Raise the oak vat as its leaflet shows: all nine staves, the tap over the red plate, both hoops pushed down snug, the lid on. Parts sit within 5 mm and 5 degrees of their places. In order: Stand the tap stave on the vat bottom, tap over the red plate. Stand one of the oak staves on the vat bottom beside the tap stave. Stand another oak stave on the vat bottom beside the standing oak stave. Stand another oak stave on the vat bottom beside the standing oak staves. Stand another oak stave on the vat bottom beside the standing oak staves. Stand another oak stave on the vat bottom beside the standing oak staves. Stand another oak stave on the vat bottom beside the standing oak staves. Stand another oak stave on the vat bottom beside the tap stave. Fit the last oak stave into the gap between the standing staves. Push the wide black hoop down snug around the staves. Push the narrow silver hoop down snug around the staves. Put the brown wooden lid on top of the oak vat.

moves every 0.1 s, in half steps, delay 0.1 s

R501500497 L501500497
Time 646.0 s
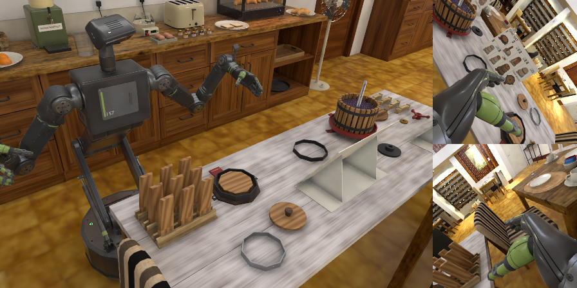C533 R351665463594535496495502400096t515488623i521606624m504606625r487607622l472604602e307713529 L543656606499522402403476496096t515512623i521394624m504394625r487393622l472396602e480704659

R501496497 L501496497
R501486497e500488500 L501486497e500486500
R499474498e501474502 L499472498e498474501
R499462498e501462502 L499462498e500462500
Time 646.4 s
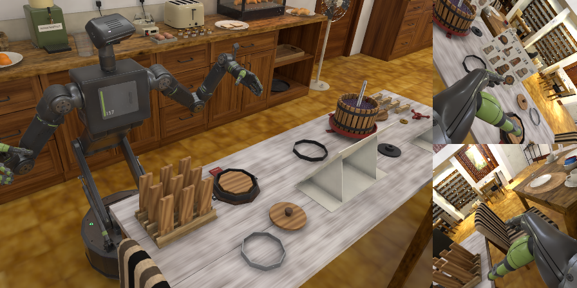C533 R351662463594535496495502400096t515488623i521606624m504606625r487607622l472604602e307712529 L543653606499522402403476496096t515512623i521394624m504394625r487393622l472396602e480703659

R501454497e497456497 L502454499e503456501
R501450497e496452495 L502448499e505452502
R502452499e497454497 L501450497e505454502
R502456499e499458498 L501454497e503456501
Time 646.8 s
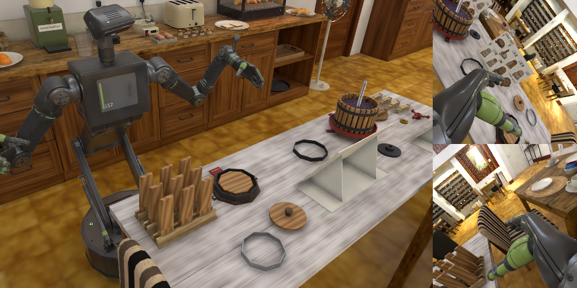C533 R351652463594535496495502400096t515488623i521606624m504606625r487607622l472604602e306703528 L543643606499522402403476496096t515512623i521394624m504394625r487393622l472396602e481694659

R501460497e503460501 L501460497e500460500
R499460498e503460501 L501460497e497460499
R501460497e501458502 L501460497e497460499
R501458497e500458500 L501458497e500458500
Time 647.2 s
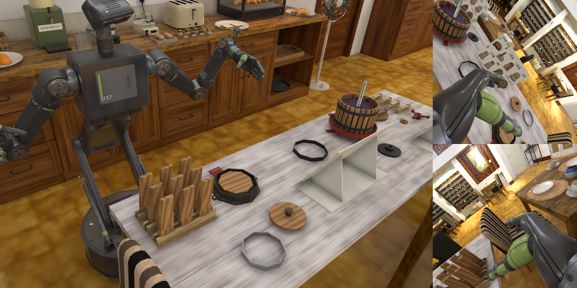C533 R351643463594535496495502400096t515488623i521606624m504606625r487607622l472604602e306694528 L543634606499522402403476496096t515512623i521394624m504394625r487393622l472396602e481685659

R501458497e500458500 L501458497e500458500
R501456497e500458500 L501456497e500458500
R501458497e500458500 L499456498e500458500
R501460497e501460502 L499458498e500460500
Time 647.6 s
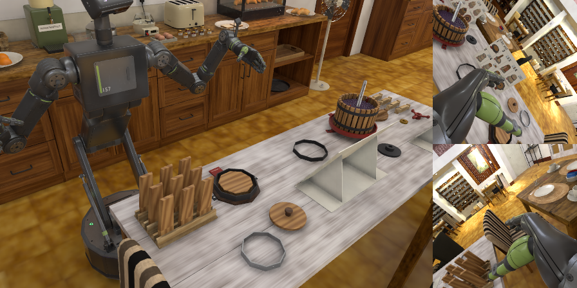C533 R351634463594535496495502400096t515488623i521606624m504606625r487607622l472604602e306685528 L543625606499522402403476496096t515512623i521394624m504394625r487393622l472396602e481676659

R499460498e501460502 L501460497e500460500
R499462498e502462504 L501462497e497462499
R500470500e506466508 L502470499e492466497
R502482499e506478508 L500480500e492478497
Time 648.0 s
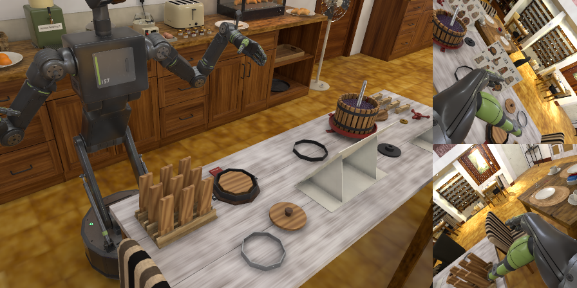C533 R351626463594535496495502400096t515488623i521606624m504606625r487607622l472604602e306676528 L543617606499522402403476496096t515512623i521394624m504394625r487393622l472396602e481667659

hold
L499500498
hold
hold
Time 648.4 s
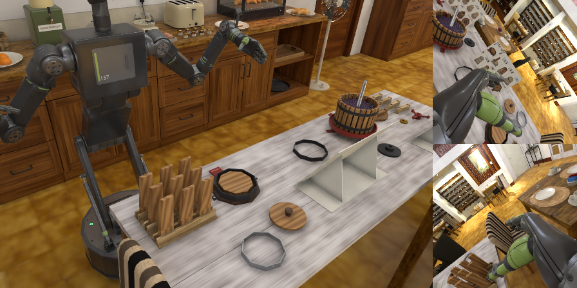C533 R351625463594535496495502400096t515488623i521606624m504606625r487607622l472604602e307674529 L543616606499522402403476496096t515512623i521394624m504394625r487393622l472396602e480665658

R499498498
B501502499
B503508497
B506518492
B510529487
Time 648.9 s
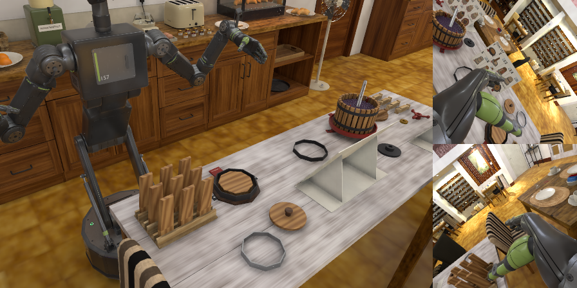C533 R351625463594535496495502400096t515488623i521606624m504606625r487607622l472604602e308673530 L544615605498522402403476496096t515512623i521394624m504394625r487393622l472396602e481665658

B513539483
B516547480
B519553477
B521557474
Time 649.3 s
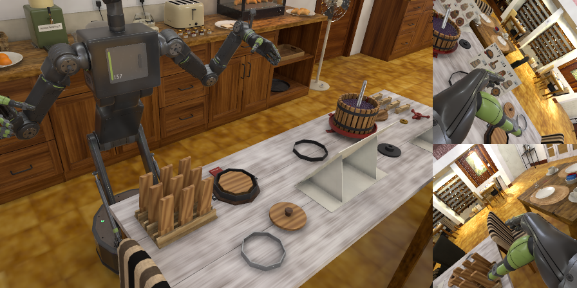C533 R362625471593535492490502400096t515488623i521606624m504606625r487607622l472604602e321673538 L561616603494522403403476501096t515512623i521394624m504394625r487393622l472396602e500665659

B521559473
L501498497 B521559473
B521558475
B519555476
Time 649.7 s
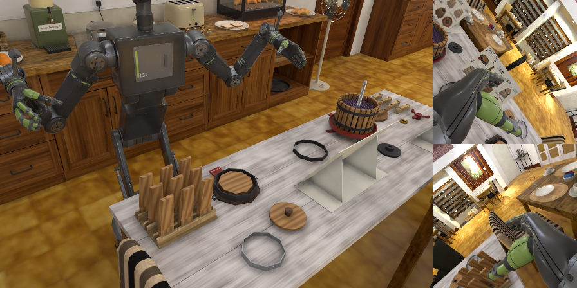C533 R378625480592535484482502402096t515488623i521606624m504606625r487607622l472604602e343673551 L587616597486522403403476509096t515512623i521394624m504394625r487393622l472396602e531665657

B517549478
B514541482
B511532486
B508522490
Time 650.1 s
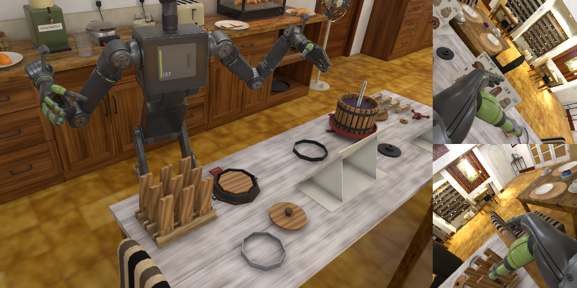C533 R394624488591535478476502403096t515488623i521606624m504606625r487607622l472604602e362673561 L610616590480522405404475515096t515512623i521394624m504394625r487393622l472396602e557664654

B504511495
hold
hold
hold
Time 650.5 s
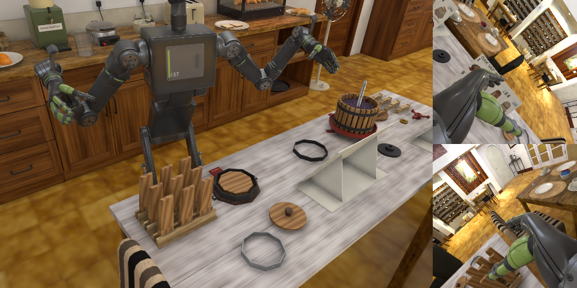C533 R397625489591535477474502403096t515488623i521606624m504606625r487607622l472604602e367673563 L615616588478522405404476517096t515512623i521394624m504394625r487393622l472396602e564664653

hold
hold
hold
hold
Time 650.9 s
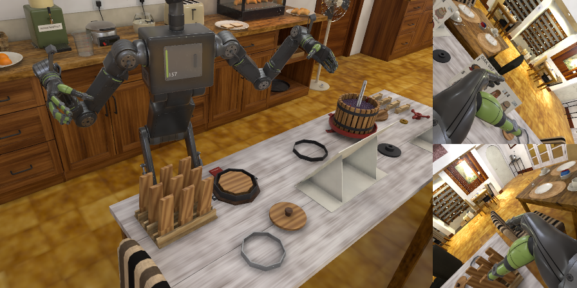C533 R397625489591535477474502403096t515488623i521606624m504606625r487607622l472604602e367673563 L615616588478522405404476517096t515512623i521394624m504394625r487393622l472396602e564664653

hold
hold
hold
Li501500500r500511501l500502501
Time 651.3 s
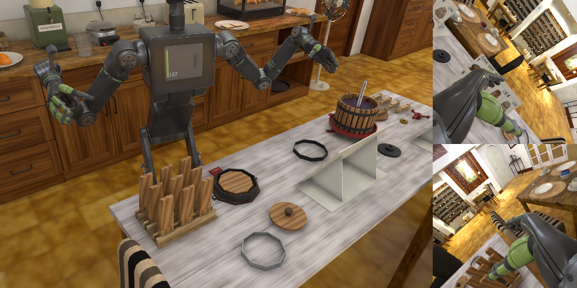C533 R397625489591535477474502403096t515488623i521606624m504606625r487607622l472604602e367673563 L615616588478522405404476517096t515512623i521394624m504394625r487393622l472396602e564664653

Li502500500m501500500r500542494l502524507
Li502500500m502500500r502563467l506554496
Lr503549448l507560468
Ll505536455
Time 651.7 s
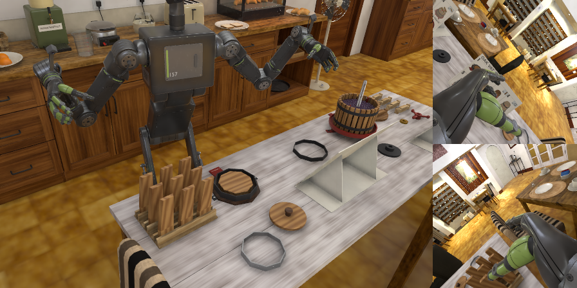C533 R397625489591535477474502403096t515488623i521606624m504606625r487607622l472604602e367673563 L615616588478522405404476517096t515512623i523395624m505394625r488440612l474426609e564664653

Ll501509466
Ll500499485
Lr500499495
Ll500500497
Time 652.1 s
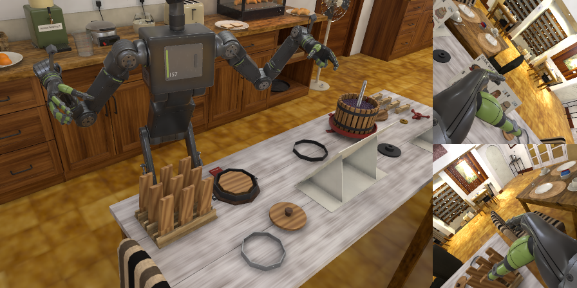C533 R397625489591535477474502403096t515488623i521606624m504606625r487607622l472604602e367673563 L615616588478522405404476517096t515512623i523394624m506394625r490461570l478461562e564664653

Ri501500500r500489501l500498501
Ri502500500m501500500r500458494l502476507
Ri502500500m502500500r502437467l506446496
Rr503451448l507440468
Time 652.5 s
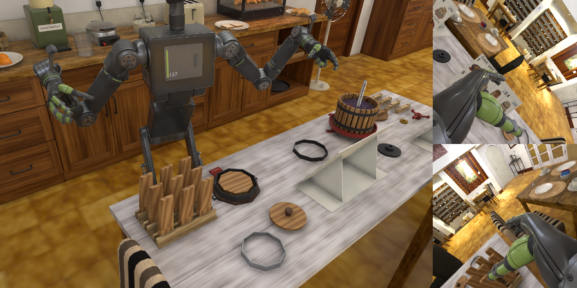C533 R397625489591535477474502403096t515488623i522605624m504606625r487588622l472596606e367673563 L615616588478522405404476517096t515512623i523394624m506394625r490460566l478461559e564664653

Rl505464455
Rl501491466
Rl500501485
Rr500501495
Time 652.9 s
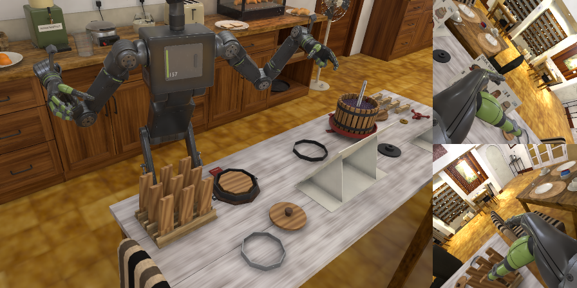C533 R397625489591535477474502403096t515488623i523606624m506606625r490539571l479538565e367673563 L615616588478522405404476517096t515512623i523394624m506394625r490460566l478461559e564664653

Rl500500497
R505498498501498497500
R512494497499496494500
R519492494500494491500
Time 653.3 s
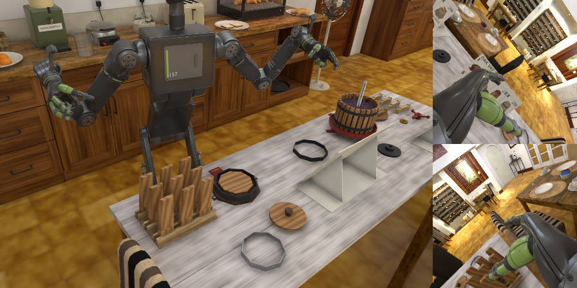C533 R397624489591534477475502403096t515488623i523606624m506606625r490540566l478539560e367673563 L615616588478522405404476517096t515512623i523394624m506394625r490460566l478461559e564664653

R527490492502492486500e500500496
R535484490502490481500e499498494
R541482492503488479500e502500490
R547478492504486476500e505500487
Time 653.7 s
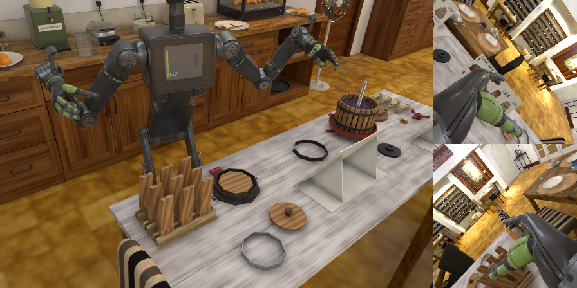C533 R403622488595525483481506402096t515488623i523606624m506606625r490540566l478539559e368674562 L615616588478522405404476517096t515512623i523394624m506394625r490460566l478461559e564664653

R553476491506482471500e504500485
R558472491508480465500e506500484
R561470494514478463500e507500481
R563466498517476459500e507500481
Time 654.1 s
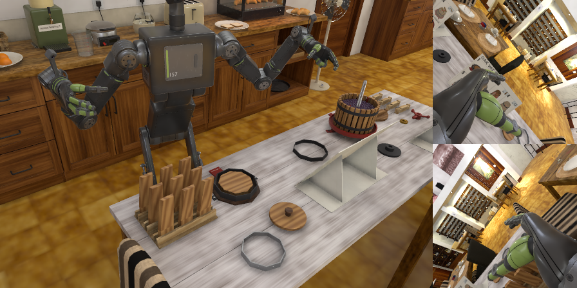C533 R415616487600505496496513401096t515488623i523606624m506606625r490540566l478539559e369674558 L615616588478522405404476517096t515512623i523394624m506394625r490460566l478461559e564665653

R565466497522474457500e507500481
R565464499526472455500e508500479
R564464500531470453500e510500478
R563466498537468452500e510500478
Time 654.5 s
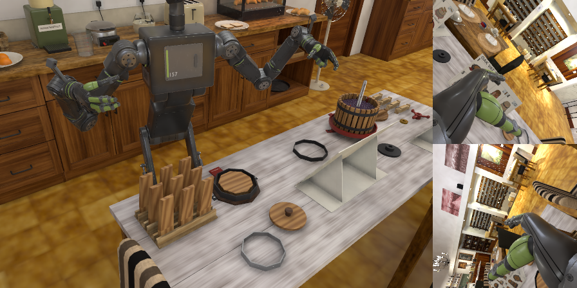C533 R429607488595473514521526406096t515488623i523606624m506606625r490540566l478539559e370673554 L615616588478522405404476517096t515512623i523394624m506394625r490460566l478461559e564664653

R561468494544468451500e509498476
R560472492548466452500e509498476
R559478489555464453500e509498476
R558486482562464454500e509496476
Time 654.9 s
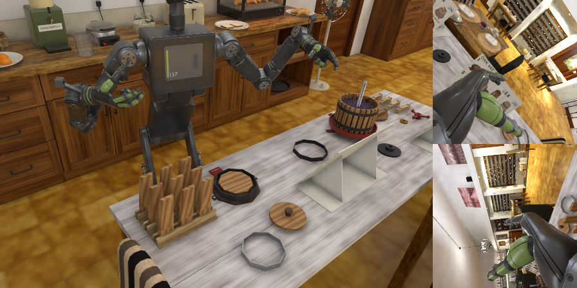C533 R441599487574436521554539425096t515488623i523606624m506606625r490540566l478539559e372673548 L615616588478522405404476516096t515512623i523394624m506394625r490460566l478461559e564665653

R560498477569462458500e509496476
R563510474572462460500e509494476
R565524470578464464500e509492476
R571540468583464469500e506492475
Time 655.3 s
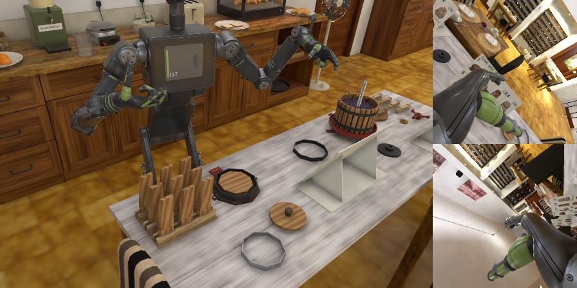C533 R454597482545411498584543466096t515488623i523606624m506606625r490540566l478539559e375672543 L615616588478522405404476516096t515512623i523394624m506394625r490460566l478461559e564664653

R575554468586466472500e507490473
R578562469591468474500e510488469
R579562471596468474500e515484460
R584556473599466472500
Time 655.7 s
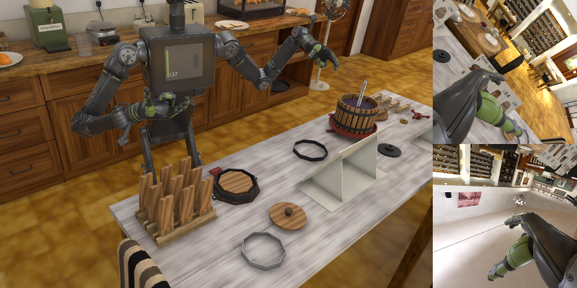C533 R470608473531419451595528514096t515488623i523606624m506606625r490540566l478539559e378671537 L615616588478522405404476516096t515512623i523394624m506394625r490460566l478461559e564664653

R591548478605466474500
R597544491605468479500
R594540508603472484500
R589530525598474488500
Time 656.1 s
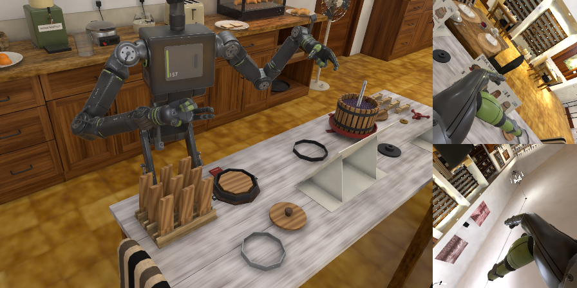C533 R490622467537466413589486543096t515488623i523606624m506606625r490540566l478539559e384665524 L615616588478522405404476516096t515512623i523394624m506394625r490460566l478461559e564664653

R581520542593478491500e543448436
R571520553586482496500e542442439
R558526559583488504500e540436442
R543534561577494511500e538432448
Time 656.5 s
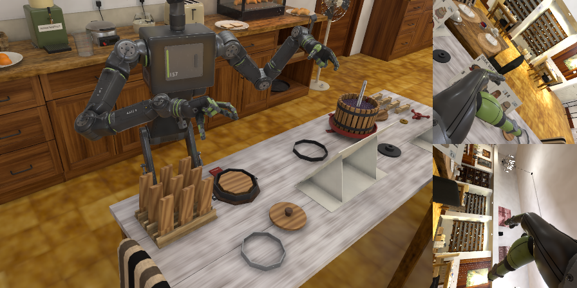C533 R509630475550524417581452534096t515488623i523606624m506606625r490540566l478539559e394655511 L615616588478522405404476516096t515512623i523394624m506394625r490460566l478461559e564664653

R530538561571502516500e536430453
R514542560566508520500e535428460
R499542555561514523500e531428466
R485542549552520527500e529428471
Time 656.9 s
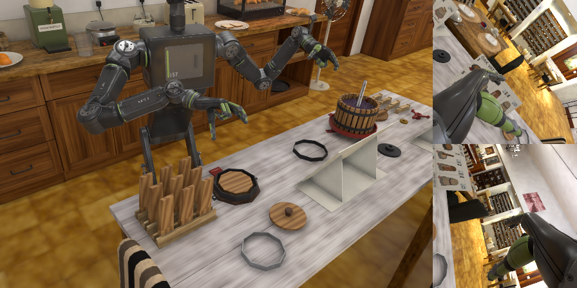C533 R516641488544568442586450506096t515488623i523606624m506606625r490540566l478539559e401641501 L615616588478522405404476516096t515512623i523394624m506394625r490460566l478461559e564664653

R474542538545526530500e526428475
R463536530537530529500e524428480
R454532525531534530500e521430484
R448526517526536528500e522434490
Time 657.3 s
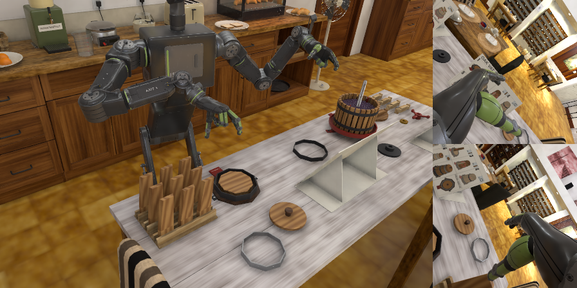C533 R510651498519591463593471475096t515488623i523606624m506606625r490540566l478539559e407626496 L615616588478522405404476516096t515512623i523394624m506394625r490460566l478461559e564664653

R445520510519536527500e512438492
R443514506513536525500e514442496 Le496496502
R444510502508534523500e514446498 Le500498504
R443506500506534522500e516452501
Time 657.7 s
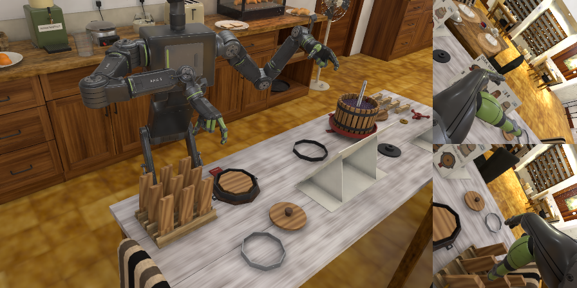C533 R498657501492597476585494448096t515488623i523606624m506606625r490540566l478539559e409613494 L615616588478522405404476517096t515512623i523394624m506394625r490460566l478461559e563664653

R446500498502532519500e510454502
R453496497499528516500e510462502
R459496497498524514500e510472502
R465492496499520512500e508472503
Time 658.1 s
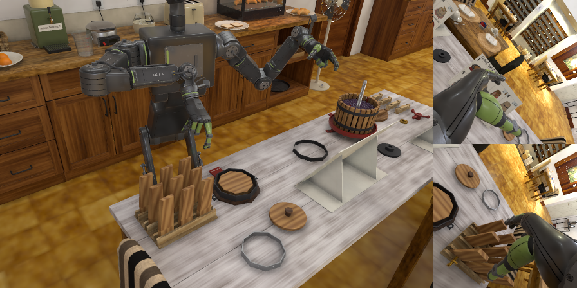C533 R486658500474595482571507430096t515488623i523606624m506606625r490540566l478539559e411604495 L615616588478522405404476517096t515512623i523394624m506394625r490460566l478461559e563664654

R470496496498516510500e506476504
R477496497496512506500e503480503
R485496500497508503500
hold
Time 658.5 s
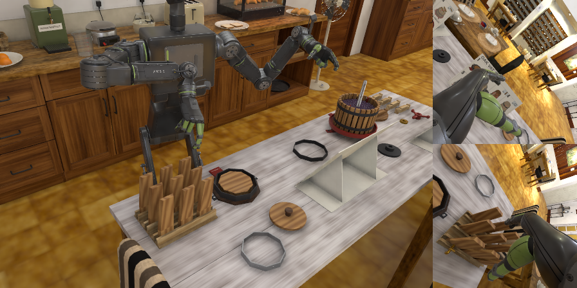C533 R480657499465592484561509421096t515488623i523606624m506606625r490540566l478539559e411599495 L615616588478522405404476517096t515512623i523394624m506394625r490460566l478461559e564664654

hold
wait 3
R496496502
hold
hold
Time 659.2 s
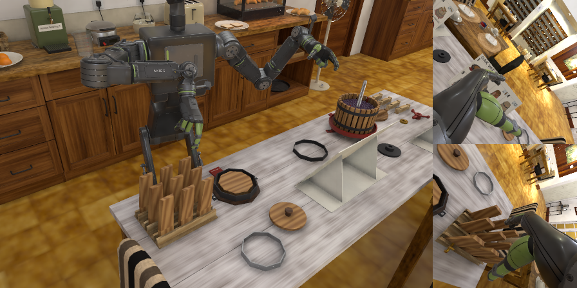C533 R479657500464592485559510420096t515488623i523606624m506606625r490540566l478539559e412598495 L615616588478522405404476517096t515512623i523394624m506394625r490460566l478461559e564664654

R496500500t500501500i500499500m500499500 L496498500t500499500i500501500m500501500
R496510500t500512501i500485501m500488500 L487504486503506497500t500488501i500515501m500512500
R496524502 L475510470506512493500
R499542503t500513501i500488500m500488500 L462518449508520490500t500487501i501512500m500512500
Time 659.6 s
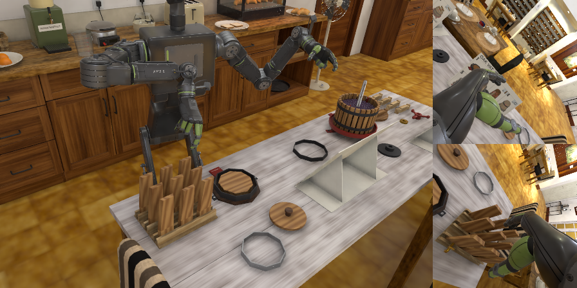C533 R479658500464592485559510420087t515495624i523595626m506599625r490540566l478539559e411599495 L614617586476524406405477519087t515505624i523405626m506401625r490460566l478461559e563664654

R499556503t500511500i501488500m500488500 L450526433512526488500t500489500i501511500m500512500
R496556502502500499500t500512500i500488500m500488500 L447532423514530487500t500489500i500512500m500512500
R496548500t500512500i500488500m500488500 L446536421513532485500t500488500i500512500m500512500
R496534500t500512500i500489500m500488500 L446540421513532485500t500488500i500511500m500512500
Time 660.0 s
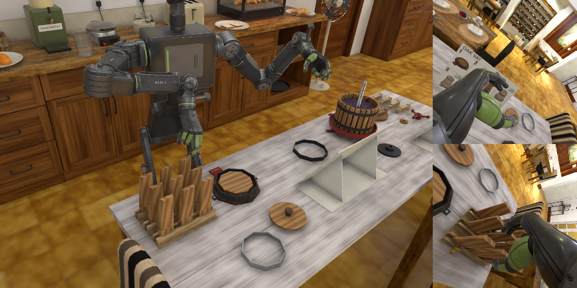C533 R479669500464592485560510420057t515510624i524580625m506583625r490540566l478539559e413605494 L603624571460535415408483536058t515491624i524420625m506416625r490460566l478461559e564665652

R496524502t500510500i500495500m500490500 L444542420515532484500t500490500i500505500m500510500
R496510502t500502500i500496500m500495500 L439542420515532484500t500497500i500504500m500505500
Rt500503500m501497500 L437544419512532483500t500497500m500503500
Rt500501500 L436542417512532483500t500500499i500501500
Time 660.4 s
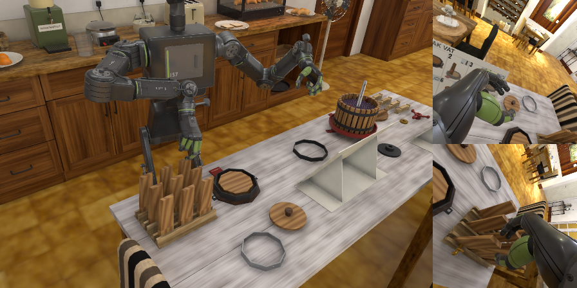C533 R479674500464592485560510420038t515519625i524572625m506573625r490540566l478539559e413609494 L591634554446548431418488556038t515481625i524428625m506427625r490460566l478461559e568662650

Rt500508499i500496499m500496499r500500498l501501499 L436538417513530485500t500493499i499504499m500504499r500500499l501499499
Rt500503500i500499500m500498500r499500500l501500500 L436540422513528485500t500497500i500502500m500501500r499500500l501500500
Rt500501500i500501500m500501500r500500501 L436542423513528485500t501492499i500504499m500504499r500500498l500500499
Rt500498500r500500501l500500501 L438546423511526486500t500502500i500498500m501498500r500500501l500500501e537476441
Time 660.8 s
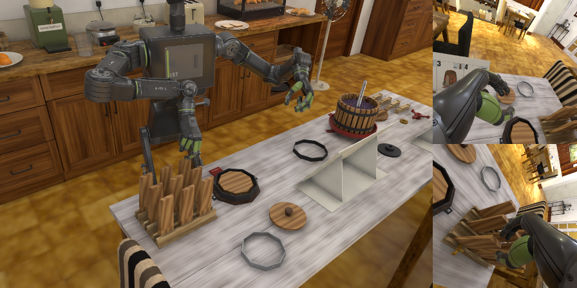C533 R479674500464592485560510420030t515524624i524569625m506570625r490540565l479539559e413609494 L577644537438560449431490572030t515476624i524431625m506430625r490460566l479461559e577656644

L441550424510524489500r500500501e524496427
R498500501 L444546431508520490500i500497501
L452538443507516490500
L465526461504510494500
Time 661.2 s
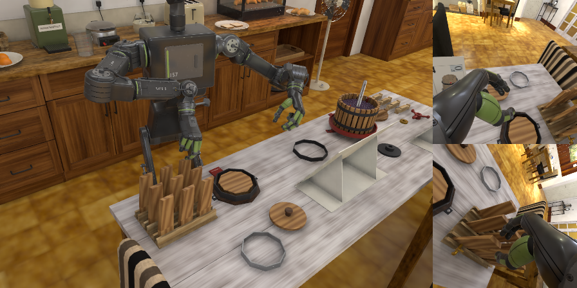C533 R479674500464592485560510420034t515523624i524571625m507572625r490540566l479539560e413609494 L565655522436569466444489582034t515478624i524429625m507428625r490460566l479461560e582653630

L477516478503506497500
L488506492501504497500
L495500498
L498498501500500500500
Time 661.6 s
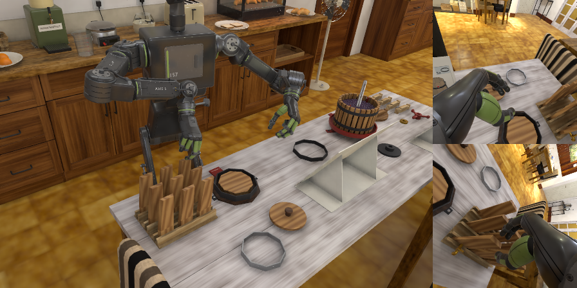C533 R479674500464592485560510420034t515523624i524571625m507572625r490540566l479539560e413609494 L561658518436571470448489585034t515478624i524429626m507428625r490460566l479461560e582655623

hold
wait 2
L495496502
L495494502
hold
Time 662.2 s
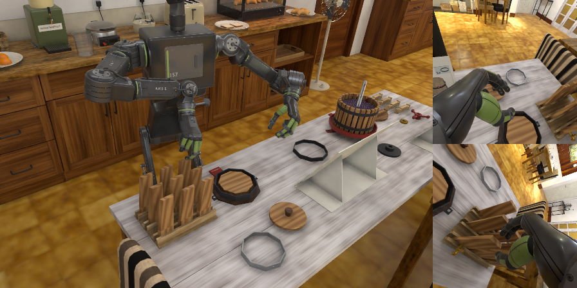C533 R479674500464592485560510420034t515523624i524571625m507572625r490540566l479539560e413609494 L561658518436571470448489584034t515478624i524429626m507428625r490460566l479461560e582656623

hold
hold
R496512500
R496526500501500502500e506506499
R496536500e505516498
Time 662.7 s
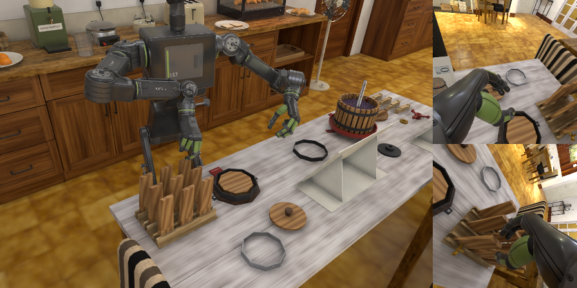C533 R479675500464592485560510420034t515523624i524571625m507572625r490540566l479539560e413609494 L561658518436571470448489584034t515478624i524429626m507428625r490460566l479461560e582655623

R496538500e505518502
R495536504e504520500
R497522503e504514500
R497512503e500512500
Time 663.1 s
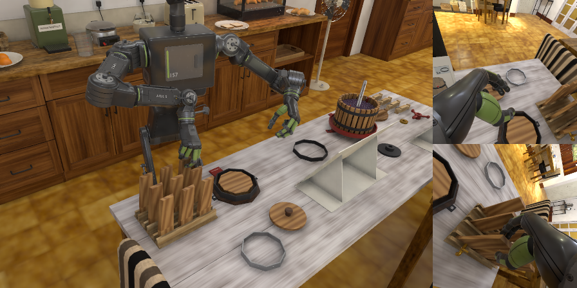C533 R478683500463592486559511420034t515523624i524571625m507572625r490540566l479539560e414613494 L561658518436571470448489584034t515478624i524429626m507428625r490460566l479461560e582656623

R498504501
hold
R498500501500498500500
hold
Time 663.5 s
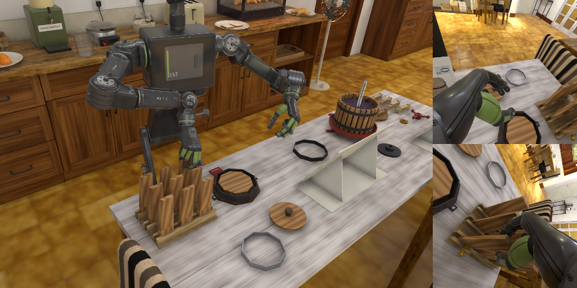C533 R478685500464592486559511420034t515523624i524571625m507572625r490540566l479539560e415614494 L561658518436571470448489584034t515478624i524429626m507428625r490460566l479461560e582655623

hold
Rt501507500i498497500m498496500
Rt500507501i499493499m498494499
Rt500507500i499493498m498493497
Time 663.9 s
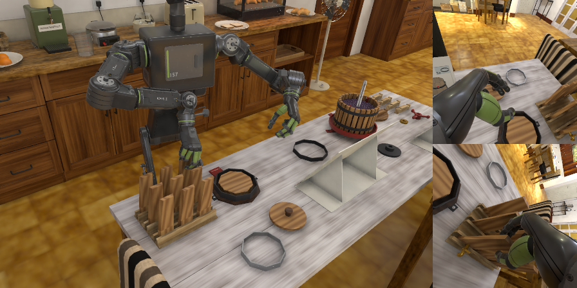C533 R478685500464592485560511421028t516526624i522569625m505569625r490540566l479539560e414614494 L561658518436571470448489584034t515478624i524429626m507428625r490460566l479461560e582655623

Rt500509499i500493498m499493497
Rt501510499i499493498m500493497
Rt501509499i499493498m500493497
Rt501509499i499493498m500493497
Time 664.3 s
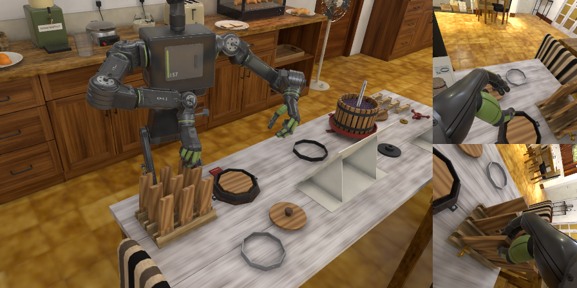C533 R478685500464592485560511421010t516535624i522560623m504561622r490540566l479539560e414614494 L561658518436571470448489584034t515478624i524429626m507428625r490460566l479461560e582655623

Rt501511498m500493497
Rt501514496i500494497m500493496
Rt500514496
Rt500515496m501494497
hold
Ri499494498
R499496498
R501492497
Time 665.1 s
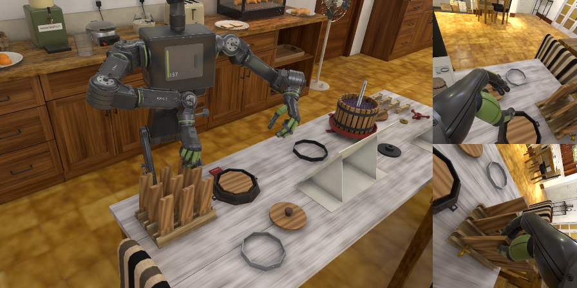C533 R478685500464592486560511421008t515536625i522559622m504559621r490540566l479539560e414614494 L561658518436571470448489584034t515478624i524429626m507428625r490460566l479461560e582655623

R501486497
R502478499
R501464502
R501452506
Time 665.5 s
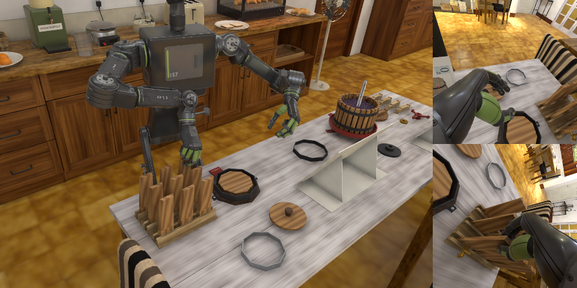C533 R479683499464592486560511421008t515536626i522560622m504559621r490540566l479539560e414613494 L561658518436571470448489584034t515478624i524429626m507428625r490460566l479461560e582655623

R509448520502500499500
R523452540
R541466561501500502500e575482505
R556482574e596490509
